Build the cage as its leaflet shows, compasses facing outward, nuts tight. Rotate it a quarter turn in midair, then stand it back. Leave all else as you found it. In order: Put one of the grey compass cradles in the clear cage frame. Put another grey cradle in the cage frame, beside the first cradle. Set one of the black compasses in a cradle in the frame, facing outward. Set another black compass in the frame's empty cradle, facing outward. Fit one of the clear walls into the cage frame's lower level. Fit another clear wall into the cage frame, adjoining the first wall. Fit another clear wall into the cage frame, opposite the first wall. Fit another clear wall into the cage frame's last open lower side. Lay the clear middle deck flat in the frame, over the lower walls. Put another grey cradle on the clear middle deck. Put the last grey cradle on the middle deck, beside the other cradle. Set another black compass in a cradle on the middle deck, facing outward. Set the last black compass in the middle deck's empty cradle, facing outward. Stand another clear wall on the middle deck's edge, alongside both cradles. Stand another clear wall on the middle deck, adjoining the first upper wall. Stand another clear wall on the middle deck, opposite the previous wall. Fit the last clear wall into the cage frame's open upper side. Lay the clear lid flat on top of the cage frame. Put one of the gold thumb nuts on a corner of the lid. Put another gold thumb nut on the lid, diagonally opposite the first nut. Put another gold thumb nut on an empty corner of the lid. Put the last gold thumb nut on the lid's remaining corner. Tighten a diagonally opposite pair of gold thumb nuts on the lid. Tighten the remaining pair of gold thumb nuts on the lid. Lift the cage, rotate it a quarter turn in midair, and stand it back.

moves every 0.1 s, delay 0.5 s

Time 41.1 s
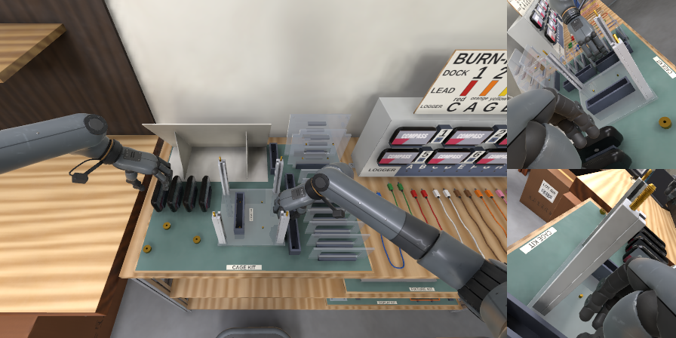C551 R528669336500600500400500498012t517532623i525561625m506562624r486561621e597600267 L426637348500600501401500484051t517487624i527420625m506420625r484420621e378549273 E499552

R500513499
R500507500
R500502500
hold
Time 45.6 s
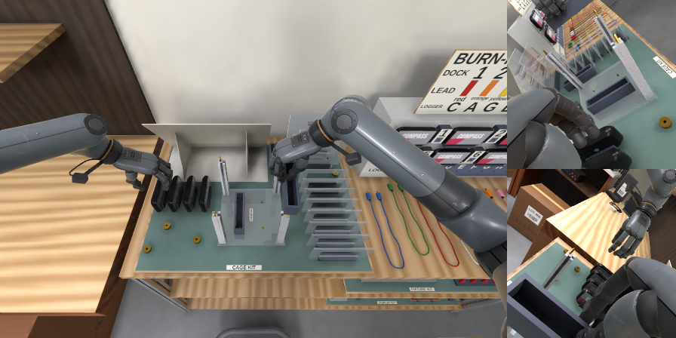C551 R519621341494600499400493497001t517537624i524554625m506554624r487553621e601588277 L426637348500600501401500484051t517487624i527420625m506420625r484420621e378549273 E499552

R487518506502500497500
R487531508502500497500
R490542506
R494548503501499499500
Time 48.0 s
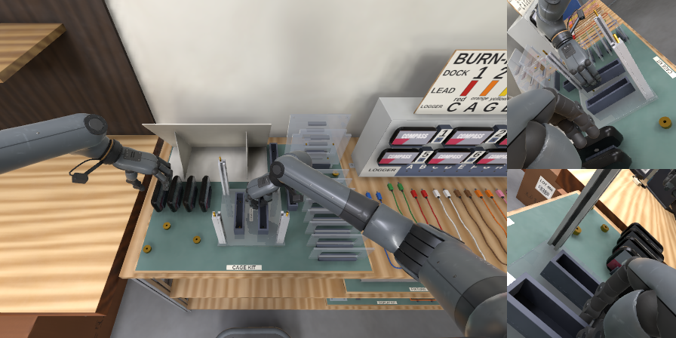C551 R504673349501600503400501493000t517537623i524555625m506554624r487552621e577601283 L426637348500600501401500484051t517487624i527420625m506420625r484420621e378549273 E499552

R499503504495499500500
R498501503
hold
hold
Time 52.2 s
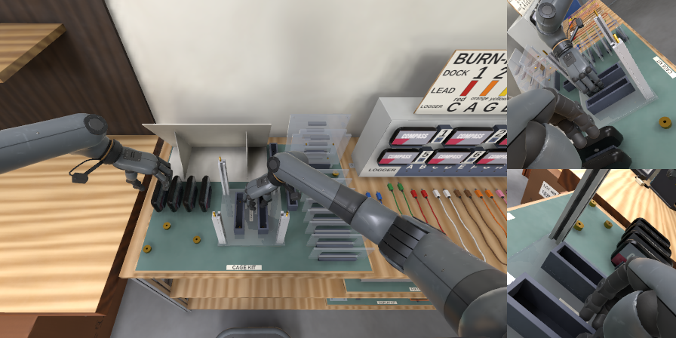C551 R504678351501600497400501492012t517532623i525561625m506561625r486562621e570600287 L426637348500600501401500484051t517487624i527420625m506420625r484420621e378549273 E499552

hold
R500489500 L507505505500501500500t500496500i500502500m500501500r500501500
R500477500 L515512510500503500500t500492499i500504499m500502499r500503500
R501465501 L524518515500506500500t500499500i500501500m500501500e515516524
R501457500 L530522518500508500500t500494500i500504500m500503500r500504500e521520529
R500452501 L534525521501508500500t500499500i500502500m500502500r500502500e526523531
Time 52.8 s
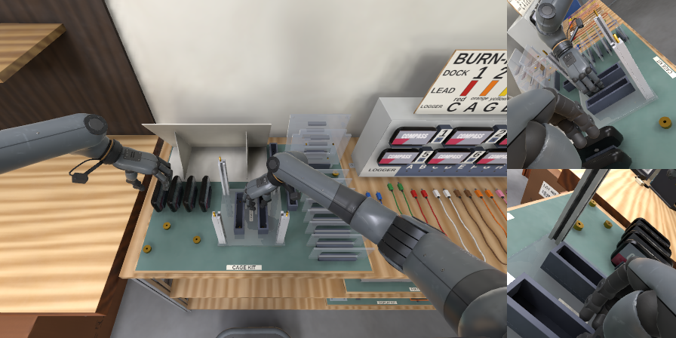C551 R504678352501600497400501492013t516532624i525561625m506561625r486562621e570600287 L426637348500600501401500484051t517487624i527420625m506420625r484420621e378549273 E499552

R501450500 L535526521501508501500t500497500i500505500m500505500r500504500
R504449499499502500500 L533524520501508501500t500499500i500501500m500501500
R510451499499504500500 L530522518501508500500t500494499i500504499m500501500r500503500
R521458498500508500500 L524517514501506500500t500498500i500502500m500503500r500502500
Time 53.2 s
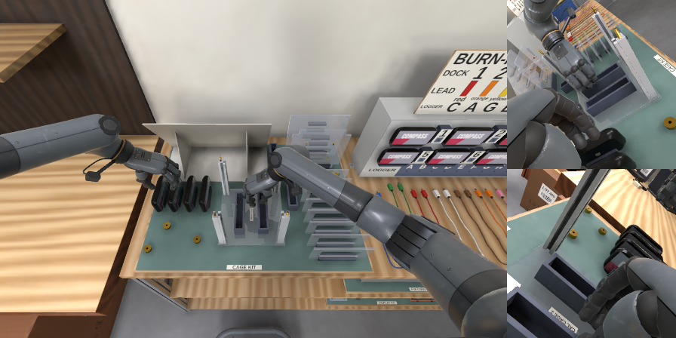C551 R504668352501600498400501492012t517532624i525561625m506561625r486562621e575599287 L432642352500600500401500488044t517482623i526422625m506421624r485422621e382554279 E499552

R531466497500512500500 L517512510501504500500t500496500i500504500m500502500
R532479497499512500500 L509506505t500501500i500501500
R527489498499510500500 Lt500498500i500502500m500501500
R519496498500508500500 L499500500500500500500t500502500i500499500
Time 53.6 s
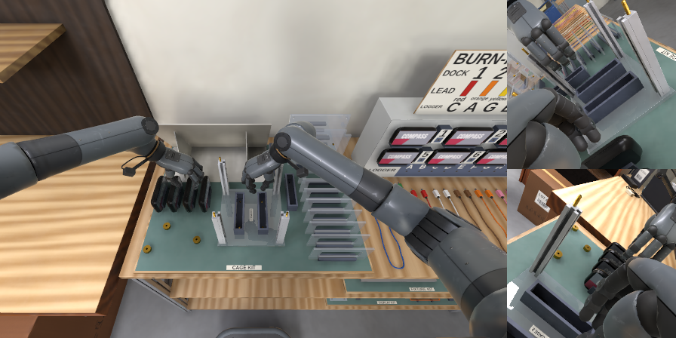C551 R504647351501600498400501493012t517532624i525561625m506561625r486562621e582594288 L446653361500600500400500501037t517480623i526426625m506425624r485426621e395564292 E499552

R514498499500507500500e514496490 L498500500
R516499499500507499500 Lm500501500
R522498499500508499500
R532497497500512500500
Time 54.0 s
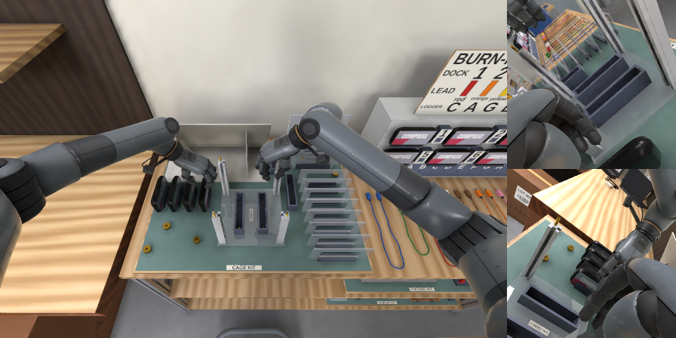C551 R515632350501600498400501508012t517532624i525561625m506561625r486562621e592591283 L454659366500600501400500508031t517476623i526430625m506427624r485428621e405570297 E499552

R542496496500516500500
R548496495501519500500
R550495495501520500500
R551495495500520500500
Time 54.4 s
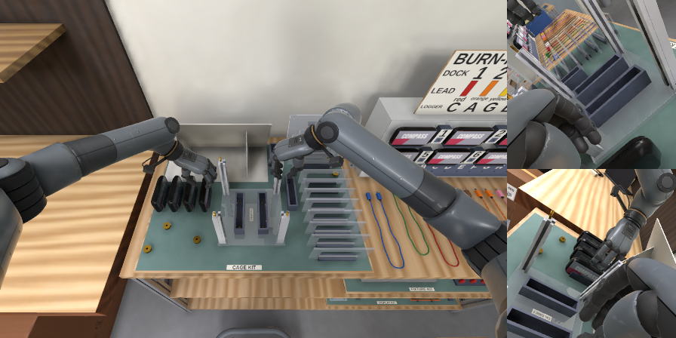C551 R523631350501600498402501520012t517532624i525561625m506561625r486562621e600589278 L454659366500600501400500508033t517478623i526429625m506428624r485428621e405570297 E499552

R551495496500520499500
R548496497500519499500
R542496497500517499500
R533497497500513499500
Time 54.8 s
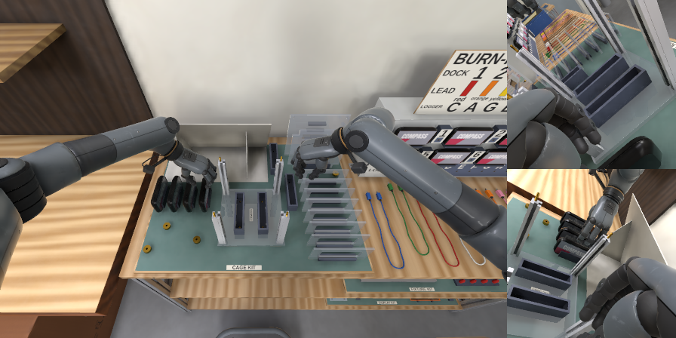C551 R540629348501600498409501542012t517532624i525561625m506561625r486562621e609587266 L454659366500600501400500508033t517478623i526429625m506429624r485428621e405570297 E499552

R522498498500509500500
R511499499500505500500
hold
R500500500
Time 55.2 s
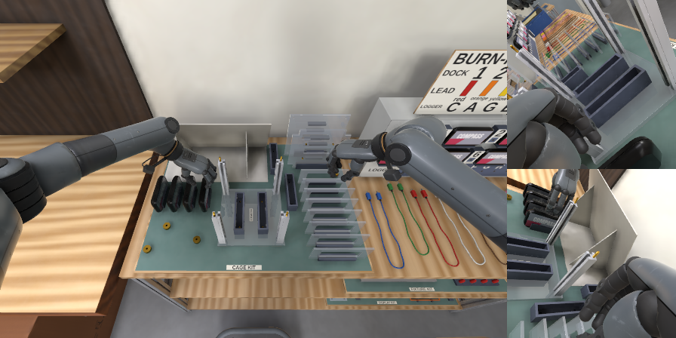C551 R561627346500600499426501567012t517532624i525561625m506561625r486562621e617582252 L454659366500600501400500508033t517478623i526429625m506429624r485428621e405570297 E499552

hold
L500501500
L500508500
L500517500
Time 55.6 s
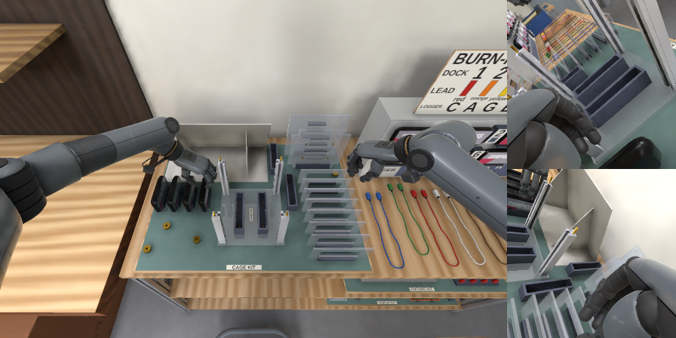C551 R572626345500600499436501577012t517532624i525561625m506561625r486562621e619579245 L454659366500600501400500508033t517478623i526429625m506429624r485428621e405570298 E499552

L500522500
L501524500e514511503
L500522500
L500517500
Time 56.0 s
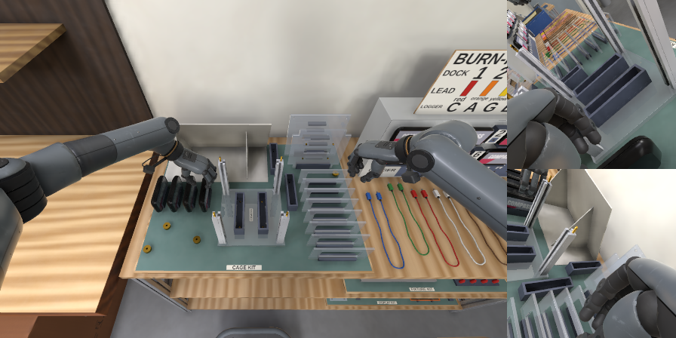C551 R572626345501600499436501577012t517532624i525561625m506561625r486562621e620579245 L454660366500600501400500508033t517478623i526429625m506429624r485428621e405570297 E499552

L500509499
L500502500
hold
L500500500t500498500i500502500m500502500r500503500
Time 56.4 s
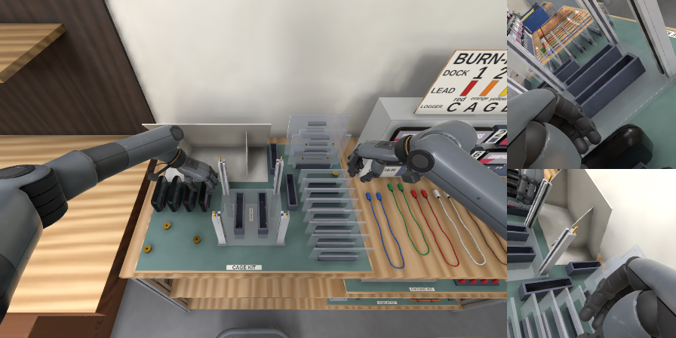C551 R572626345501600499436501577012t517532624i525561625m506561625r486562621e620579245 L454669366500600501400500508033t517478623i526429625m506429624r485428621e410575298 E499552

Lt500496500i500504500m500504500r500505500
Li500504500m500504500r500505500
Lt500497500i500504500m500504500r500505500
Lt500497500i500504500m500504500r500505500
Li500504500m500504500r500505500
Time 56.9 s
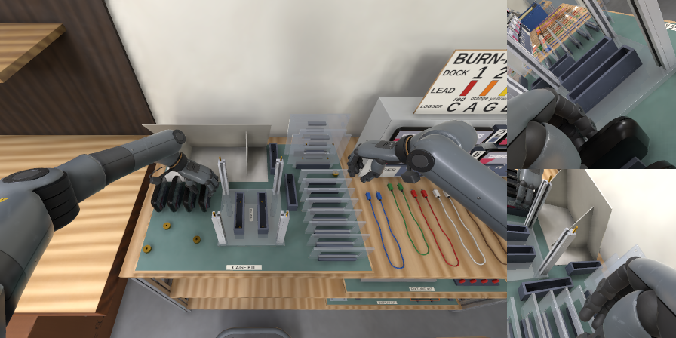C551 R572626345501600499436501577012t517532624i525561625m506561625r486562621e620579245 L454673366500600501400500508033t517478623i526429625m506429624r485428621e413578299 E499552

Lt500497500i500505500m500505500r500505500
Lt500497500i500501500m500505500r500505500
Lt500501500i500501500m500499500
Lt501493498i500505498m500501499r500501499
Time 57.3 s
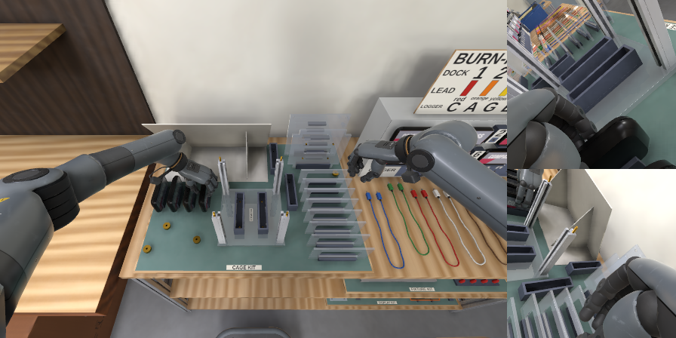C551 R572626345501600499436501577012t517532624i525561625m506561625r486562621e620579245 L454673366500600501400500508024t517474623i525433625m506433624r486434621e413578299 E499552

Lt501484495i499509497m500503498r500503499
Lt502478493i499512496m500506498
Lt502480494r500503499
Lt502480494i499512496r500504499
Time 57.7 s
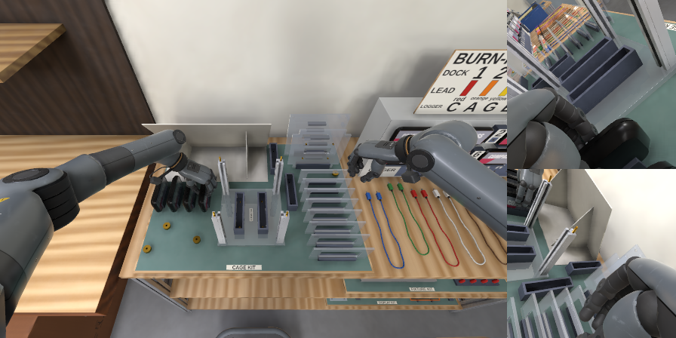C551 R572626345501600499436501577012t517532624i525561625m506561625r486562621e620579245 L454673366500600501400500508019t517473624i525436625m506438625r486440621e413578299 E499552

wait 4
L500489500
L499477500
L499464500
L500455499e477472497
L500449499e478469497
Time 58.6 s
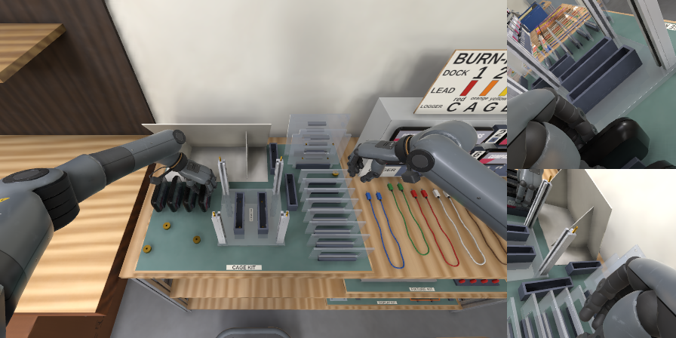C551 R572626345501600499436501577012t517532624i525561625m506561625r486562621e620579245 L454673366500600501400500508016t517470623i525437624m506438624r486440621e413578299 E499552

L500448500e481471496
L500447500e483473495
L500448500r500505498e486473495
L501448500e489473496
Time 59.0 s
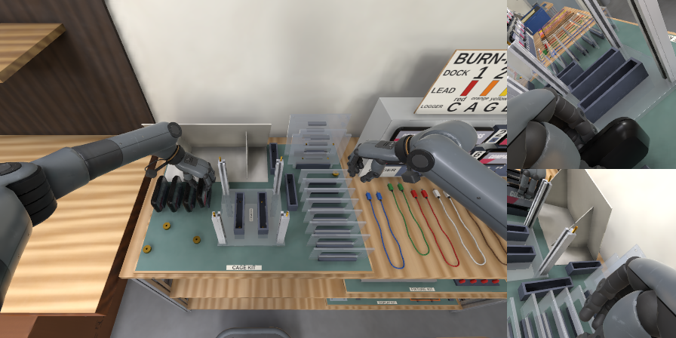C551 R572626345501600499436501577012t517532624i525561625m506561625r486562621e620579245 L454661366500600501400500508016t517470623i525437624m506438624r486440621e407573297 E499552

L504449499
L513453496
L521461493
L525476491
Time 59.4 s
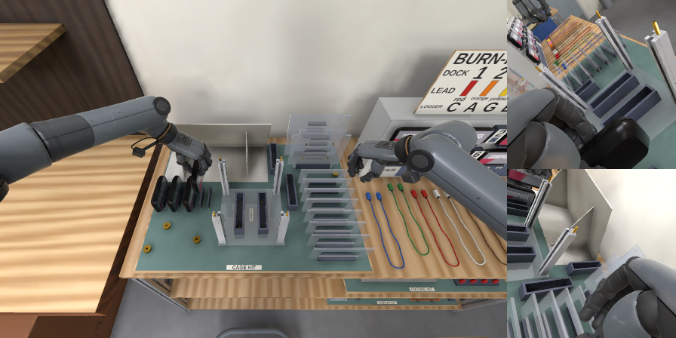C551 R572626345501600499436501577012t517532624i525561625m506561625r486562621e620579245 L454639366500600501400500508016t517470623i525437624m506438624r486440621e398560296 E499552

L525489492
L520498494
L515501495e503497503
L515502494
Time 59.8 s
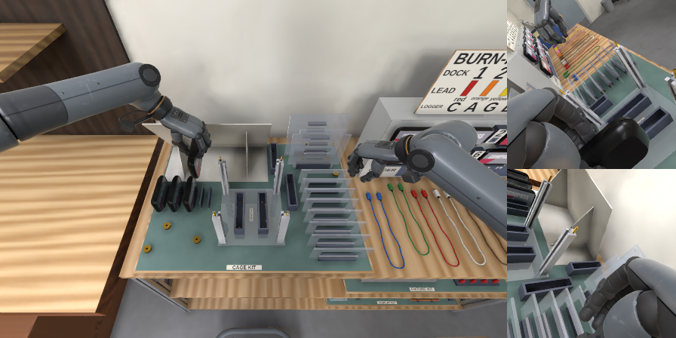C551 R572626345501600499436501577012t517532624i525561625m506561625r486562621e620579245 L458618364501600501400501508016t517470623i525437624m506438624r486440621e394549294 E499552

L521502493
L531504489
L540505486
L541506486e514501511
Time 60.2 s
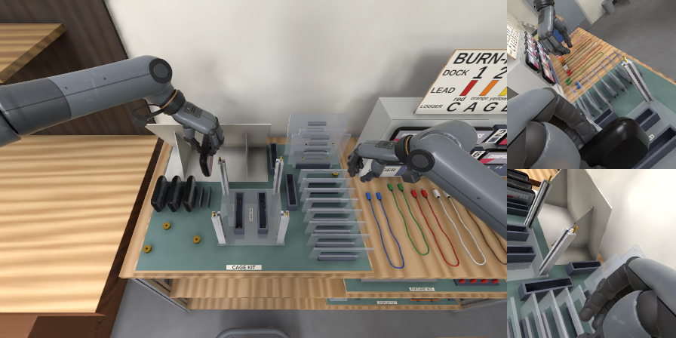C551 R572626345501600499436501577012t517532624i525561625m506561625r486562621e619579245 L467614361500600501400500508016t517470623i525437624m506438624r486440621e395547295 E499552

L537505487e513498510
L527503491
L518502493
L514502495
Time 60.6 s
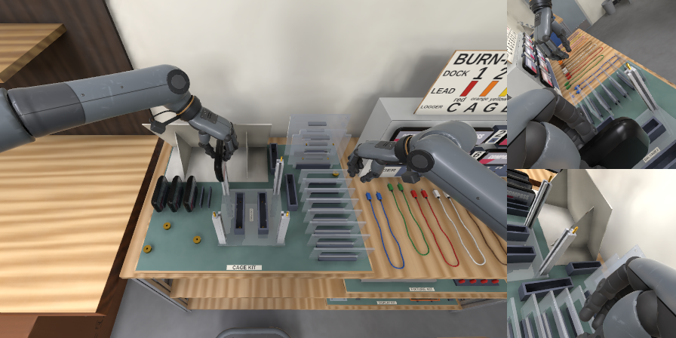C551 R572626345501600499436501577012t517532624i525561625m506561625r486562621e620579245 L478616358501600500400500508016t517470623i525437624m506438624r486440621e398547297 E499552

L514504494
L520510493
L526518491
L524530492501499500500
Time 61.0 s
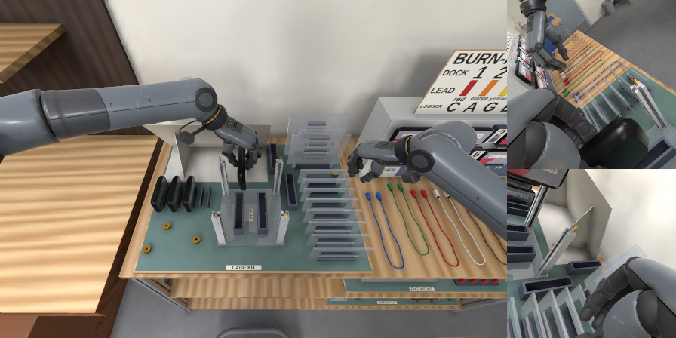C551 R572626345501600499436501577012t517532624i525561625m506561625r486562621e619579245 L492618353500600500400500508016t517470623i525437624m506438624r486440621e403548301 E499552

L518540494e517517507
L509545496e514520504
L502546499e513524502
L499545499e510525499
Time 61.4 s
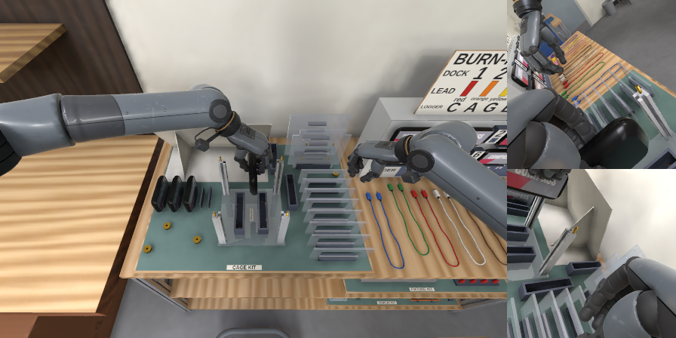C551 R572626345501600499436501577012t517532624i525561625m506561625r486562621e620579245 L501621350501600500400501508016t517470623i525437624m506438624r486440621e407549304 E499552

L499542499e510524498
L500533499e510519499
L501523500
L500511500
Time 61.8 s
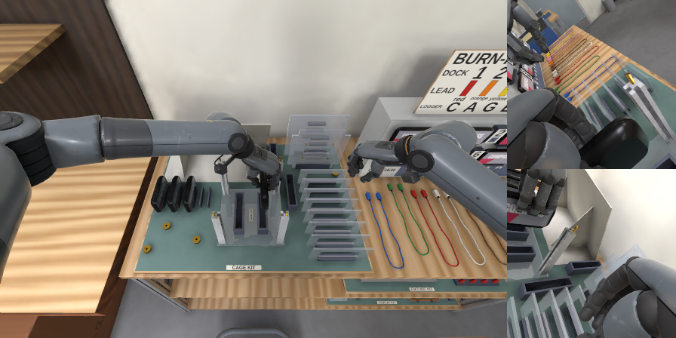C551 R572626345501600499436501577012t517532624i525561625m506561625r486562621e619579245 L507639348500600501400500507016t517470623i525437624m506438624r486440621e414557306 E499552

hold
L499499500
hold
hold
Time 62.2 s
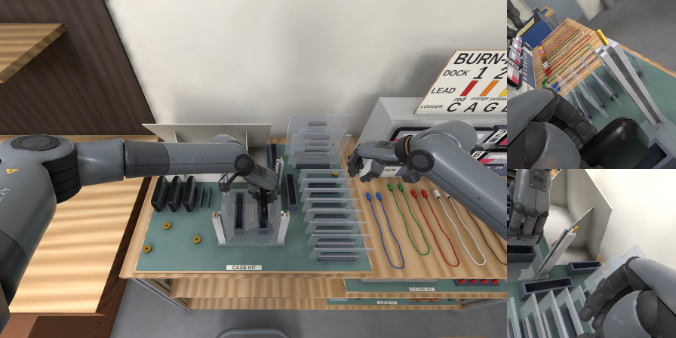C551 R572626345501600499436501577012t517532624i525561625m506561625r486562621e620579245 L507656348501600501400501507016t517470623i525437624m506438624r486441621e419567306 E499552

L501503499500501501500
L501508499499502502500
L501511499499502502500
L501512500
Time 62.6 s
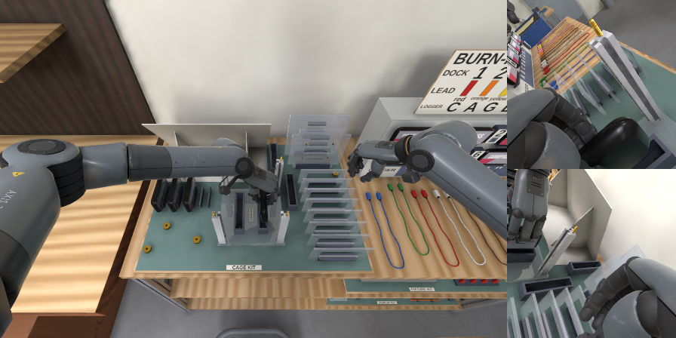C551 R572626345501600499436501577012t517532624i525561625m506561625r486562621e620579245 L507658348501600501400500507016t517470623i525437624m506438624r486441621e420569306 E499552

L500513500
L500513500
L500512499
L500511499
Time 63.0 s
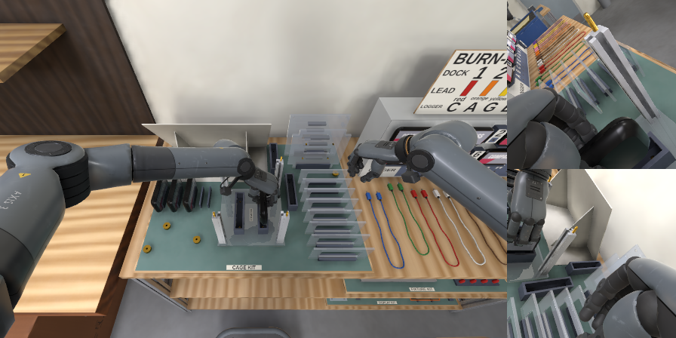C551 R572626345501600499436501577012t517532624i525561625m506561625r486562621e620579245 L507660348499600500400499509016t517470623i525437624m506438624r486441621e421570306 E499552

L500506500501500500500
hold
L499501500
hold
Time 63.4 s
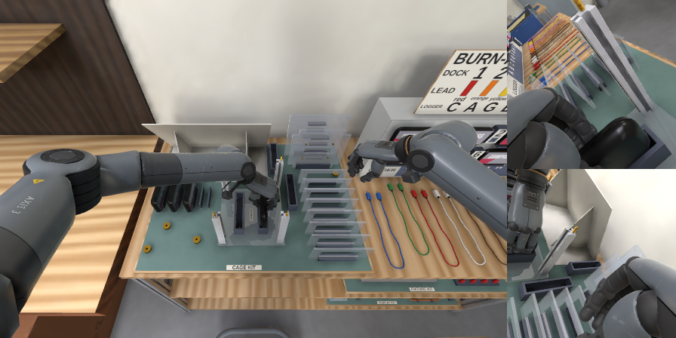C551 R572626345501600499436501577012t517532624i525561625m506561625r486562621e620579245 L507666348498600500400498509016t517470623i525437624m506438624r486441621e424574305 E499552

Lt501485496i499509498m500504499r500503499
Lt500495499i500503500m500501500r500501500
Lt500501500i500499500m500499500r500499500
L499502500t500501500r500499500
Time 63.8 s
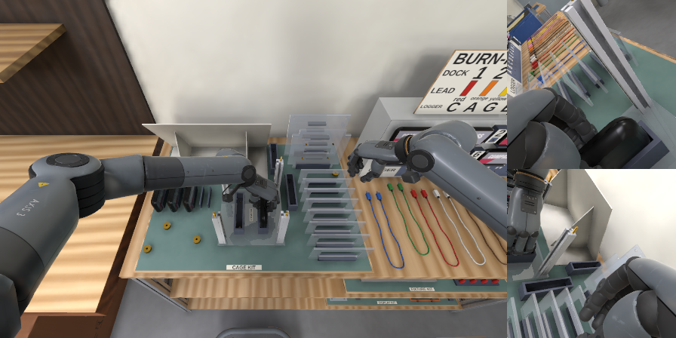C551 R572626345501600499436501577012t517532624i525561625m506561625r486562621e620579245 L507668348498600501400498509017t517471623i525437625m506438625r486440621e425575305 E499552

Lt500501500i500498500m500498500r500498500
Lt500502500i500498500m500497500r500497500
Lt500505500i501494500m500493500r499493500
Lt500505500i501494500m500493500r499490500
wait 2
Lm500499500
hold
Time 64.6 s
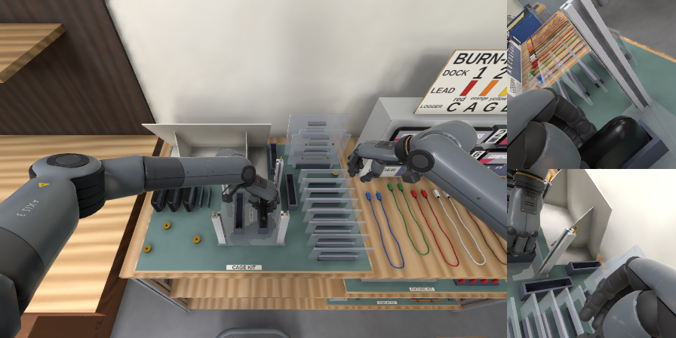C551 R572626345501600499436501577012t517532624i525561625m506561625r486562621e620579245 L507669348498600501400498509021t517473623i525434625m506436625r486438621e425576304 E499552

hold
hold
hold
hold
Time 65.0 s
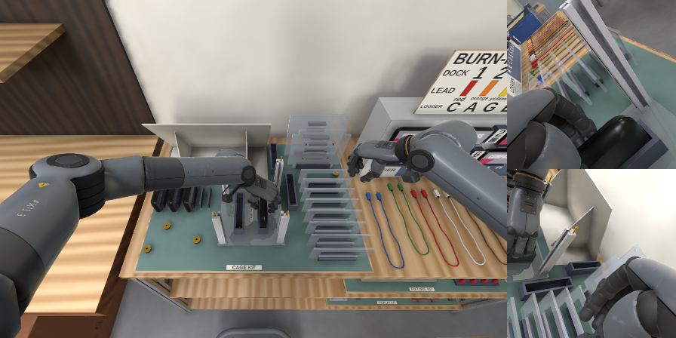C551 R572626345501600499436501577012t517532624i525561625m506561625r486562621e620579245 L507669348498600501400498509032t517478623i526429625m506429625r485428621e425576304 E499552

L500499500
R500499500e500503500 Le499498502
Re501507501 L500499500e497500503
Re502509501 Le495504503
Re503510501 Le494506502
Re503511502 Le493507502
Re503511502 Le493507502
Re503511502 L500500500e494507502
Re502510502 Le495507501
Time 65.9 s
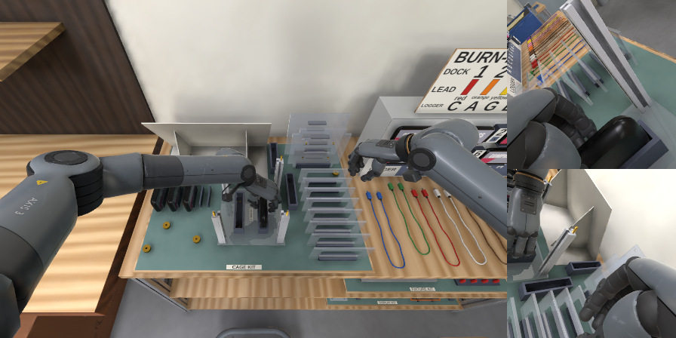C551 R572624345501600499436501577012t517532624i525561625m506561625r486562621e620579245 L507667348498600501400498509033t517478623i526429625m506428625r485428621e424574305 E499552

Re501508501 Le497506501
R500500500e501505501 L499501500e498503501
Le499502500
hold
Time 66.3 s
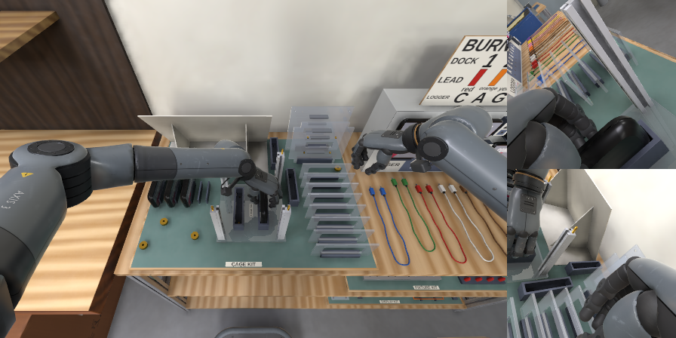C551 R572616345501600499436501577012t517532624i525561625m506561625r486562621e621576246 L507659348498600501400498509033t517478623i526429625m506428625r485428621e421569306 E499552

hold
hold
hold
L500489500
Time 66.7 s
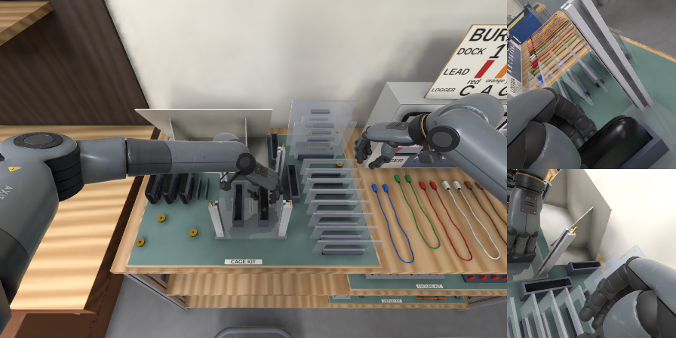C551 R572611345501600499436501577012t517532624i525561625m506561625r486562621e622574246 L507654348498600501400498509033t517478623i526429625m506428625r485428621e420566307 E499552

L500476500
L500463500
L500455500e489475501
L498450501e489470501
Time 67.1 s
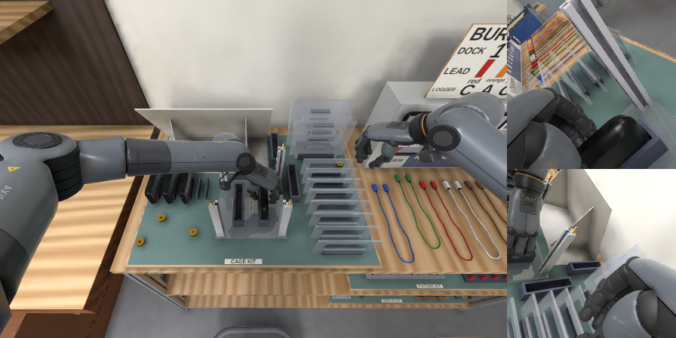C551 R572611345501600499436501577012t517532624i525561625m506561625r486562621e622574247 L507654348498600501400498509033t517478623i526429625m506428625r485428621e420566306 E499552

L494450501
L484454504501499500500
L473461507502499500500
L468474508502500500500
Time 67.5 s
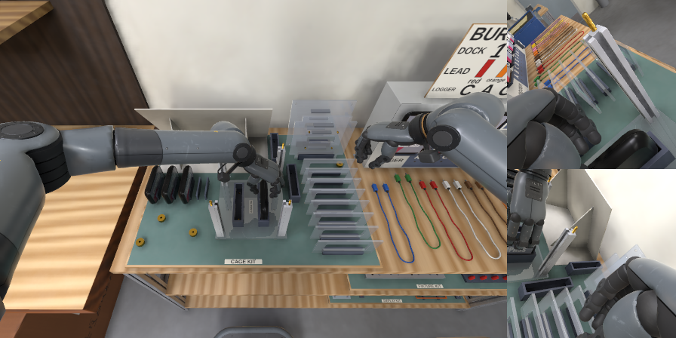C551 R572611345501600499436501577012t517532624i525561625m506561625r486562621e622574247 L507642348499600501400498509033t517478623i526429625m506428625r485428621e417561307 E499552

L470486507502500500500
L477495506501500500500
L484499505501500500500
L485500504501500500500e491496495
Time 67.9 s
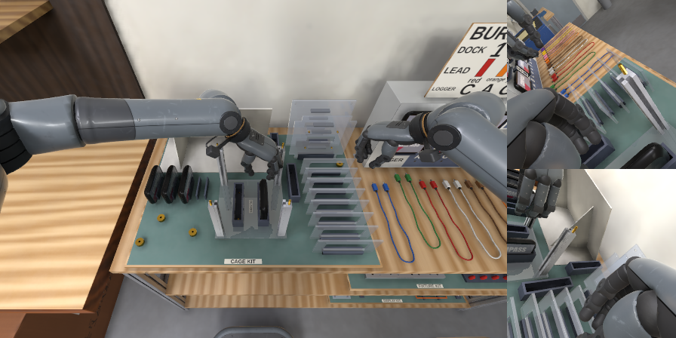C551 R572611345501600499436501577012t517532624i525561625m506561625r486562621e621574247 L502621349498600503400498508033t517478623i526428625m506428625r485428621e410549305 E499552

L481499505501500500500
L470499507502500500500
L459499509503500500500
L453498511504500499500
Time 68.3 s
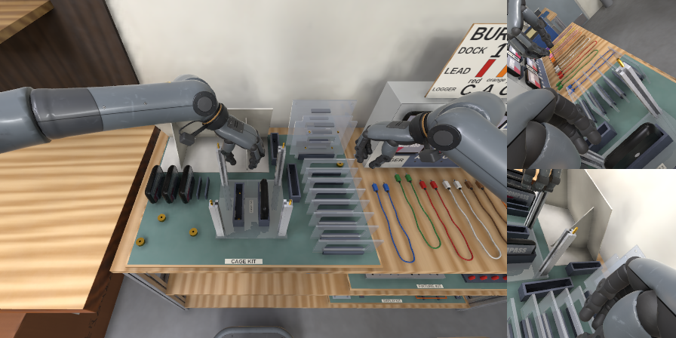C551 R572611345501600499436501577012t517532624i525561625m506561625r486562621e622574247 L491615352499600506400498508033t517478623i526428625m506428625r485428621e402546300 E499552

L452499512504499499500e482496481
L459499511504499500500
L469498508503500500500
L479499505
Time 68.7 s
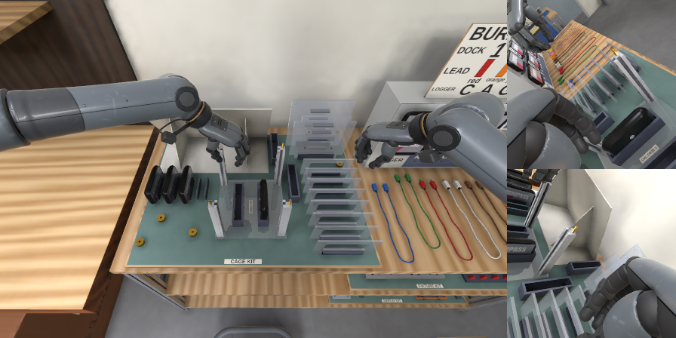C551 R572611345501600499436501577012t517532624i525561625m506561625r486562621e621574247 L480615355499600509400498508033t517478623i526428625m506428625r485428621e397545297 E499552

L484500504501500501500
L484501504502500501500
L480502505502500500500
L471509507502500499500
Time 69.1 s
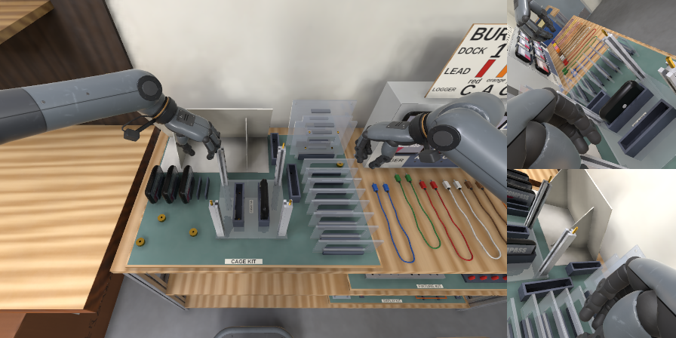C551 R572611345501600499436501577012t517532624i525561625m506561625r486562621e622574247 L462614360500599515400499508033t517478623i526428625m506428625r485428621e389544289 E499552

L466519509503500500500e496505495
L472532507502500500500
L483541504502500500500
L493545501
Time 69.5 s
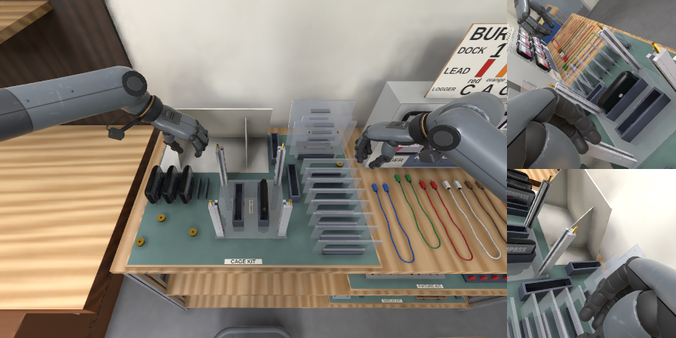C551 R572611345501600499436501577012t517532624i525561625m506561625r486562621e622574247 L453614362500598518400498508033t517478623i526428625m506428625r485428621e386544286 E499552

L498543500
L500534500e507515507
L501524499
L500512500
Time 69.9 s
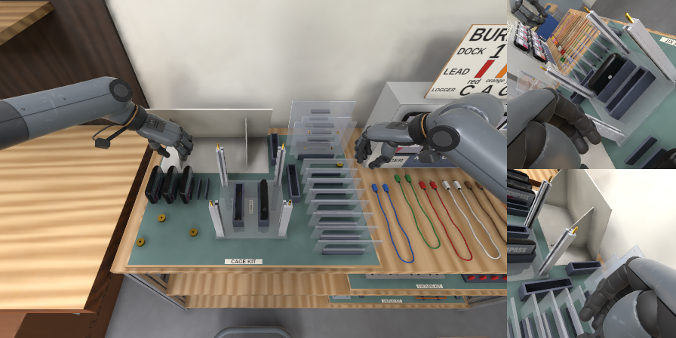C551 R572611345501600499436501577012t517532624i525561625m506561625r486562621e622574247 L441625366500598521400499508033t517478623i526428625m506428625r485428621e385547284 E499552

hold
hold
hold
L501509500
